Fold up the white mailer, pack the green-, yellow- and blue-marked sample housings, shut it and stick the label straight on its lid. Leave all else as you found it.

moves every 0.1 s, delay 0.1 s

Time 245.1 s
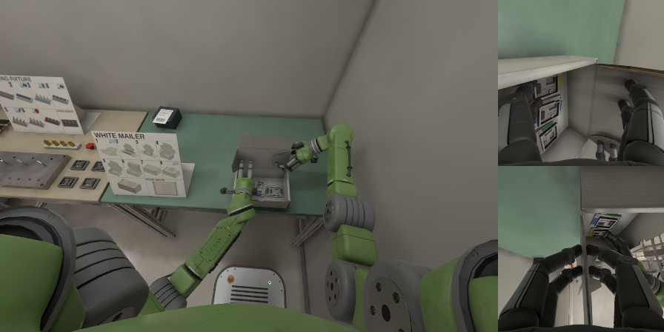C557 R533664362425566503496500400000t518497644i518513644m482518642r482497643e562615287 L497676349505558581502419558126t518574646i518426647m482429646r482572648e446643238 E504556

Lm500473486r500504498
Lm500473487r500505498
hold
Ri500470484m500482492r500525484 Lm500474487r500505498
Lr500506498
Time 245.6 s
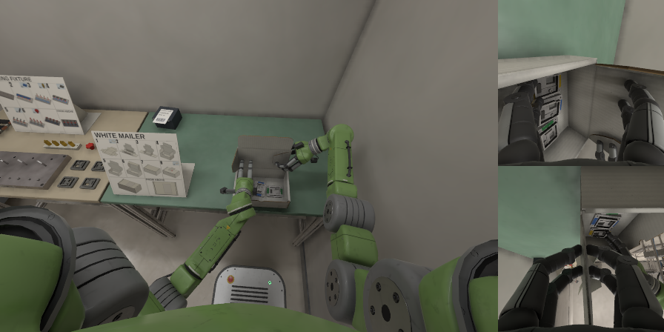C557 R534664362425566503496500400000t518497644i518513644m482518642r482497643e562615287 L497676349505559581502419559126t518573646i518426647m482430648r482571647e446643239 E504556

Lt500501501m500473485r500507498
Lm500472484r500507497
R499499500500500500500 Lt501501500m500471484r500507497
Lm500470483
Lm500470483
Rm500481491r500525484 Lm500469481r500506497
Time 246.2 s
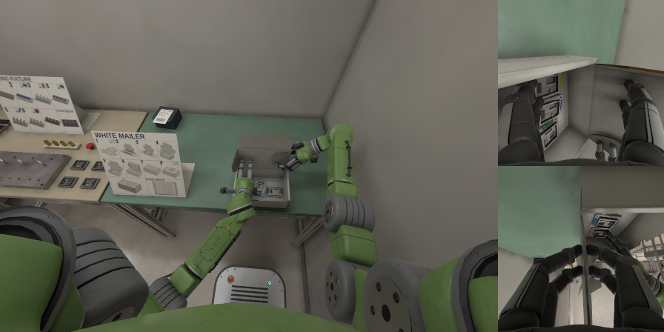C557 R534664363425566503496500400000t519497644i518513644m482518642r482497643e562615287 L497676349505559581502419559126t519573647i518426647m482430649r482573647e446643239 E504556

Lt500502499r500507497
Lm500468479
hold
Lm500468478
Lm500469478
Lm500471480r500508497
Rr500524485 Lt500502499m500474481
Lm500476482
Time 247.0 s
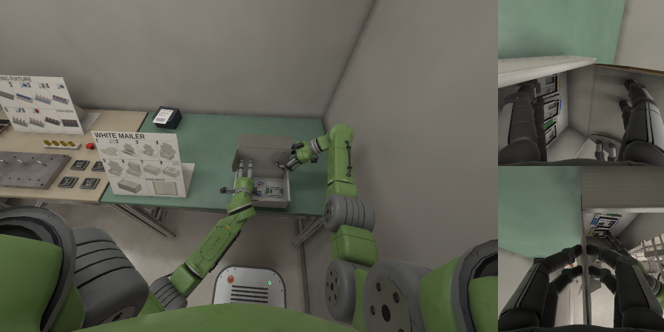C557 R534664363425566503496500400000t519497644i518513644m482517642r482497644e562615287 L497676350505559581502419559126t519574647i518426647m482429650r482573647e446643239 E504556

Lm500478484
Rm500480490 Lt500499501
Lm500476489
Li500501500m500475490r500503499
Lm500474490r500502499
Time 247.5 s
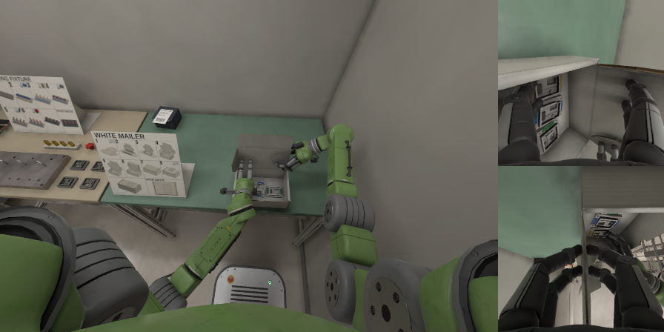C557 R533664362425566503496500400000t519497644i518513644m482517642r482497644e562615286 L497677349504558581502419558126t519574647i518425647m482430644r482577646e446643238 E504556

Li500501500
Lm500473489r500502499
Lm500473488
Li500501500m500472487r500502499
Ri500471484m500480489r500524486
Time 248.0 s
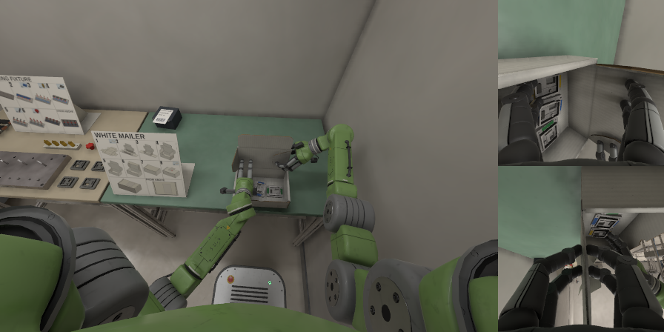C557 R534664363425566503496500400000t519497644i518513644m482517642r482497644e562615287 L497676349505558581502419558126t519574647i518426647m482429648r482574647e446643239 E504556

Lm500472485
Li500499500m500471483
Lt500500499r500504498
Lm500470481
Lt499501499m500470480
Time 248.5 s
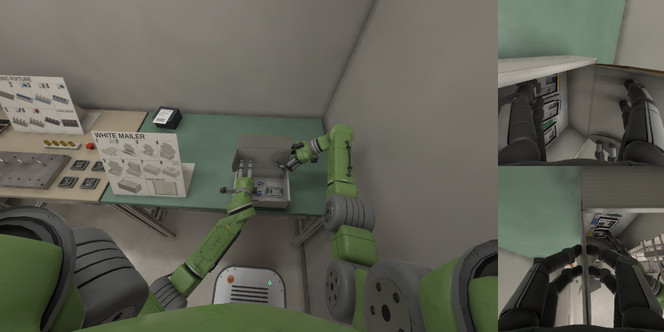C557 R534664363425566503496500400000t519497644i518513644m482517642r482497644e562615287 L497675350505559581502419559126t519574647i518426647m482429650r482573647e447643239 E504556

Lm500469480
Lm500469479r500505498
Lm500470479
Rm501479489r501523487 Lt501500500m500472480r500506498
Lm500475482
Lm500477483
hold
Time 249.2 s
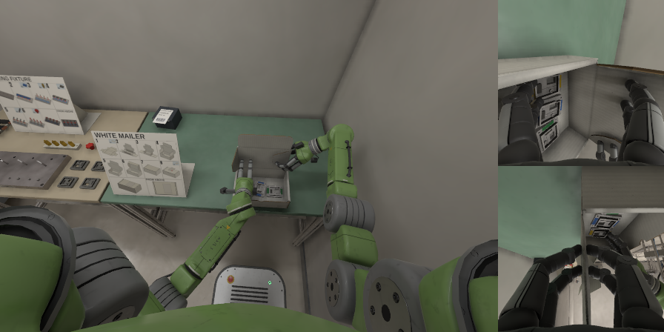C557 R533664363425566503496500400000t519497644i518513644m482517642r482497644e562615286 L497676349505558581502419558126t519574646i518426647m482430645r482576646e446643239 E504556

Lm500475488
Li500501500r500501499
R499500500500500500500 Lm500474489
Lm500473489r500501499
Lr500501500
Rm501479488r501523487 Li500502501m500473488r500501500
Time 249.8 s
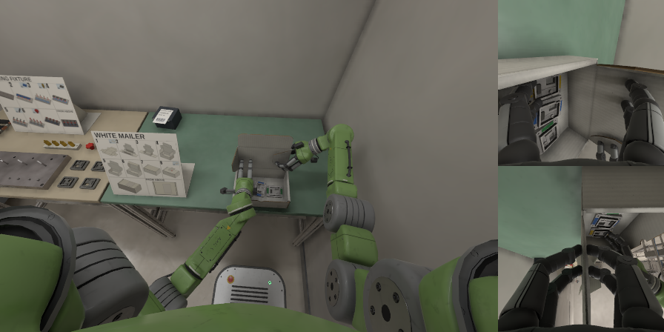C557 R534664363425566504495500400000t519497644i518513644m482517642r482497644e562615287 L497676350505558581502419558126t519574646i518425646m482429645r482575646e447643239 E504556

Rt499516491i501476489m501482491r501518490 Lr500501500
Rt500506497i500490497m500493497r500507497 Li500501500m500473487r500501500
Rt500499500i500500501m500501500r500499500 Lm500474488r500501500
Rt500499500i500501500m500501500 Li500499500
Rt500499499i500502499m500502500r500499499 Li500499500m500475487r500501499
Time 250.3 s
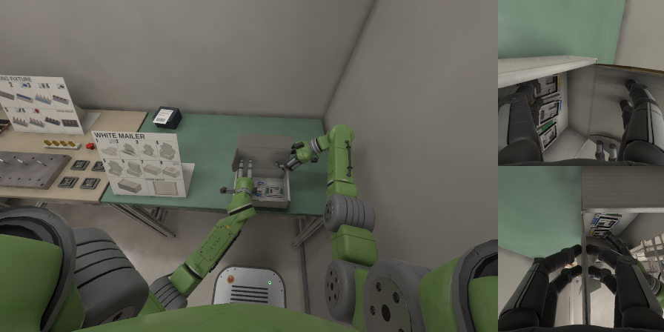C556 R534664363425566504495500400004t519495645i518515645m482518642r482495645e563615287 L497676350505559581502419559126t519574646i518427647m482429648r482575647e447643239 E504556

Rt500499499i500502499m500502500r500499499 Lm500474486
Rt500494500i500505500m500505501r500494500
Rt500481501i500514501m500516503r500481501 Lm500473484r500499500
Rt500477501i500518501m500525503r500472501 Lm500473484
Rt500483501i500514501m500527502r500480501 Lm500472484
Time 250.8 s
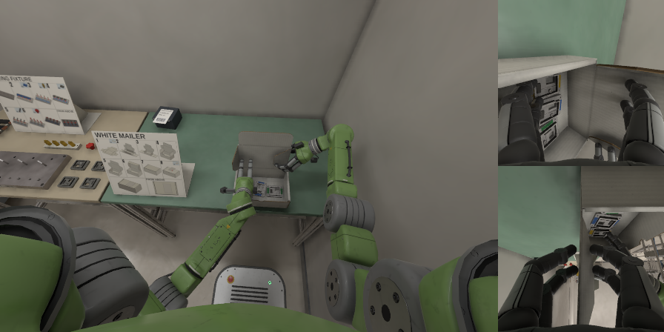C556 R534664363425566503496500400034t518477646i518527646m482534645r482478645e563615287 L498676350505559581502419559126t519574646i518426647m482429648r482574646e447643239 E504556

Ri500506501m500522501r500491501 Lm500472484
Ri500500501m500514500 Lm500472484
Ri500497500m500502500 Lm500471483
Ri500497500m500490500
Rt500499500i500497500m500486500
